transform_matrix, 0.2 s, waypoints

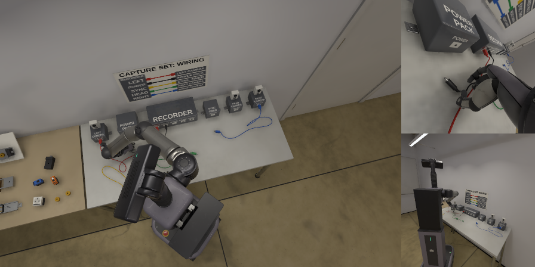R 487 -119 33, 0 0 -100, -21 -98 0, 12, tips 14 22 91, 15 57 92, 6 36 62, -8 34 56. Base. Camera -131 36 1514, 21 -31 -93, -81 -59 1
matrix: 0.978 -0.207 0.003 0.487 -0.207 -0.978 -0.002 -0.119 0.003 0.002 -1.000 0.033; gripper: 0.012; thumb: 0.014 0.022 0.091; index: 0.015 0.057 0.092; middle: 0.006 0.036 0.062; ring: -0.008 0.034 0.056
base: 0.000 0.000 0.000

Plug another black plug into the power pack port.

matrix: 0.976 -0.216 0.001 0.496 -0.216 -0.976 -0.002 -0.121 0.001 0.001 -1.000 0.018; index: 0.014 0.057 0.092; ring: -0.008 0.034 0.055
